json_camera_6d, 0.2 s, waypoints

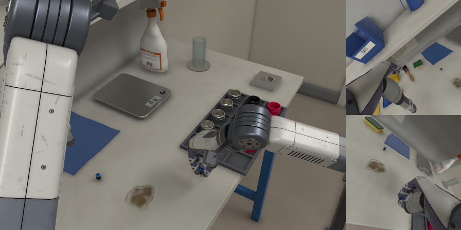R 73 135 866, 2 77 64, -71 -44 55, 3, tips 15 37 124, 24 55 126, 7 56 126, -10 40 59, -21 40 53. L -198 14 524, 2 77 64, 84 33 -43, 96, tips 15 12 123, 21 -106 124, 4 -106 125, -13 -107 122, -28 -104 102. Camera 709, -2 -77 -64
{"right": {"position": [0.073, 0.135, 0.866], "rotation": [-0.703, 0.464, -0.539, -0.711, -0.438, 0.550], "gripper": 0.003, "thumb": [0.015, 0.037, 0.124], "index": [0.024, 0.055, 0.126], "middle": [0.007, 0.056, 0.126], "ring": [-0.010, 0.040, 0.059], "little": [-0.021, 0.040, 0.053]}, "left": {"position": [-0.198, 0.014, 0.524], "rotation": [0.541, -0.544, 0.641, 0.841, 0.332, -0.428], "gripper": 0.096, "thumb": [0.015, 0.012, 0.123], "index": [0.021, -0.106, 0.124], "middle": [0.004, -0.106, 0.125], "ring": [-0.013, -0.107, 0.122], "little": [-0.028, -0.104, 0.102]}}

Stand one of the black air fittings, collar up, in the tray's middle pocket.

{"right": {"position": [0.074, 0.131, 0.868], "rotation": [-0.703, 0.463, -0.540, -0.711, -0.438, 0.550], "gripper": 0.000, "thumb": [0.016, 0.044, 0.122], "index": [0.023, 0.051, 0.124], "middle": [0.006, 0.052, 0.124], "ring": [-0.010, 0.041, 0.058], "little": [-0.021, 0.041, 0.053]}, "left": {"position": [-0.198, 0.014, 0.524], "rotation": [0.541, -0.544, 0.641, 0.841, 0.332, -0.428], "gripper": 0.096, "thumb": [0.015, 0.012, 0.123], "index": [0.021, -0.106, 0.124], "middle": [0.004, -0.106, 0.125], "ring": [-0.013, -0.107, 0.122], "little": [-0.028, -0.104, 0.102]}}
